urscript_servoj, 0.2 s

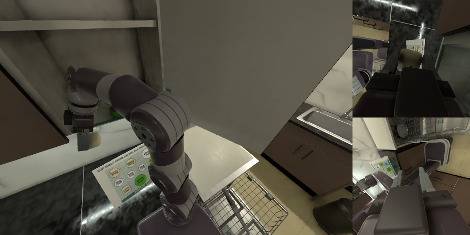R joints 59 35 15 90 -157 -80 110, 289 -404 1167, 1 70 -71, -1 -71 -70, 42. L joints 116 11 -19 101 158 -77 -113, -170 472 1442, -41 0 -91, 0 100 0, 62. Torso joints 888. Base. Head 60 40. Camera -18 73 1774, 38 66 -64, 87 -50 0
servoj([1.0243, 0.6189, 0.2654, 1.5735, -2.7489, -1.3908, 1.9150]) # right
rq_move(141) # right
servoj([2.0247, 0.1946, -0.3252, 1.7643, 2.7543, -1.3365, -1.9688]) # left
rq_move(88) # left
set_torso([0.888])
set_base([0.000, 0.000, 0.0000])
set_head([1.0475, 0.6985])

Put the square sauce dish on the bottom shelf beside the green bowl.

servoj([1.0254, 0.6263, 0.2790, 1.5636, -2.7489, -1.3814, 1.9101]) # right
servoj([2.0232, 0.1893, -0.3166, 1.7846, 2.7516, -1.3150, -1.9582]) # left
rq_move(114) # left
set_torso([0.914])
set_base([0.000, 0.000, 0.0001])
set_head([1.0459, 0.6983])
